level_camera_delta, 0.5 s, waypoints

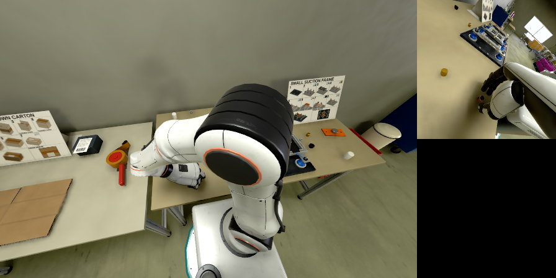R -92 679 287, 0 100 0, 98 0 21, 32, tips 21 40 177, 34 93 178, 9 93 178, -14 57 94, -30 56 85. Base. Camera 725, 0 78 63, 100 0 0

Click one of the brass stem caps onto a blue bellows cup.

R501522501500500500483t500509500i500491500m500491500l500500500 B500500500
